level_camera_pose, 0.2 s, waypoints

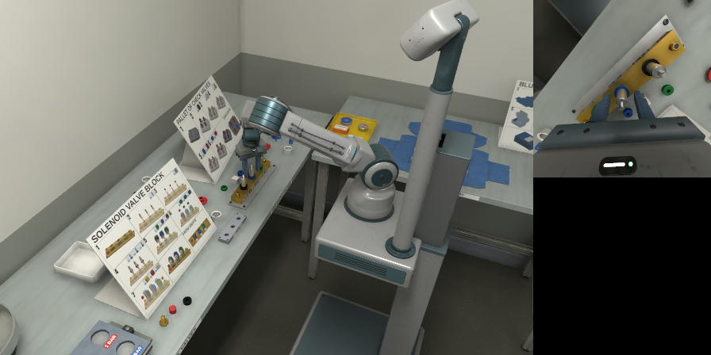R -45 1075 1483, 0 100 0, -88 0 -47, 42. Base. Camera 1148, 1 60 80, 100 -1 0
R489769621500600500412500453042 B500500500

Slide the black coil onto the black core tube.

R488759620500600500419500441042
